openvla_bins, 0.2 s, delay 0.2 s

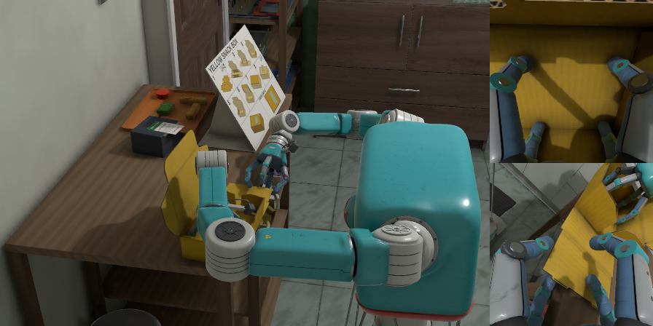R 51 66 1732, -30 84 -45, -95 -20 24, 60, tips 0 -37 124, 37 0 123, 0 37 123, -37 0 123. L -71 189 1537, 2 86 51, 49 44 -75, 110, tips 0 61 123, 62 0 123, 0 -62 123, -62 0 123. Base. Camera 953, -2 -86 -51

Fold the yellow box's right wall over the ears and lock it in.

123 107 103 128 128 128 121 128 128 128 128 128 128 128 128 128 128 128 128 128 128 128 128 128 128 188 128 128 128 128 128 128 128 128 128 129 128 128 128 128 128
